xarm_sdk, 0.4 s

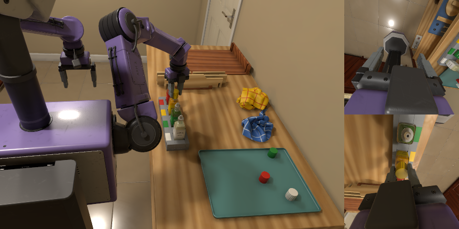R 458 -426 160, 0 -1 -100, -28 96 -1, 32. L 421 -41 249, 0 0 -100, 0 -100 0, 94. Base. Camera -415 -202 801, 74 -19 -65, -18 -98 8
right.set_servo_cartesian([458.5, -426.4, 159.9, -179.7, 0.0, -164.0])
right.set_gripper_position(290)
left.set_servo_cartesian([421.3, -40.6, 249.2, 180.0, 0.0, 0.0])
left.set_gripper_position(850)
base.move(0.0, 0.0, 0.0)

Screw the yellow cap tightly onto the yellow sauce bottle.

right.set_servo_cartesian([458.9, -425.7, 158.7, -180.0, -0.4, -164.9])
right.set_gripper_position(426)
left.set_servo_cartesian([421.5, -41.1, 249.2, 180.0, 0.0, 0.0])
